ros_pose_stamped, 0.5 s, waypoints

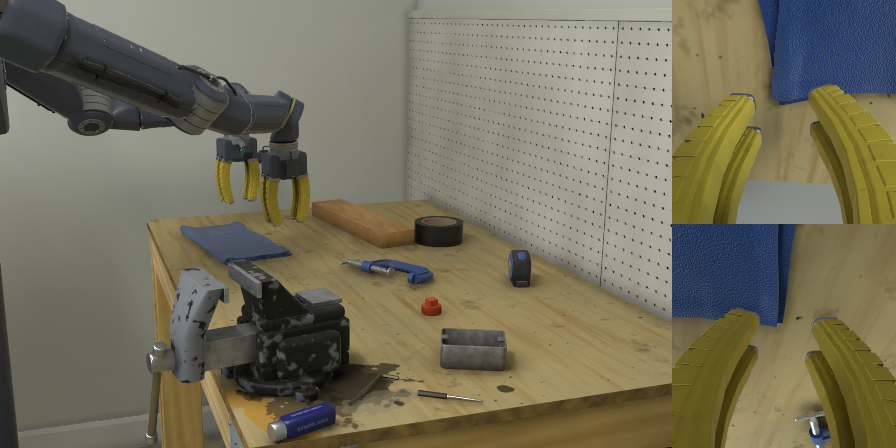R 697 123 78, 3 2 -100, 100 -1 3, 39. L 694 394 77, 0 0 -100, -100 1 0, 39. Camera -116 -1592 531, 47 85 -24, 88 -48 -1
right_pose: {position: {x: 0.6973, y: 0.1227, z: 0.0781}, orientation: {x: 0.709, y: 0.705, z: 0.014, w: 0.003}}
right_gripper: {position: 0.0389}
left_pose: {position: {x: 0.6943, y: 0.3936, z: 0.0767}, orientation: {x: 0.703, y: -0.711, z: -0.001, w: 0.001}}
left_gripper: {position: 0.0391}

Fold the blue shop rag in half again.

right_pose: {position: {x: 0.7105, y: 0.0040, z: 0.0966}, orientation: {x: 0.709, y: 0.705, z: 0.014, w: 0.004}}
right_gripper: {position: 0.0561}
left_pose: {position: {x: 0.6723, y: 0.3963, z: 0.0705}, orientation: {x: 0.877, y: -0.481, z: -0.001, w: 0.000}}
left_gripper: {position: 0.0563}
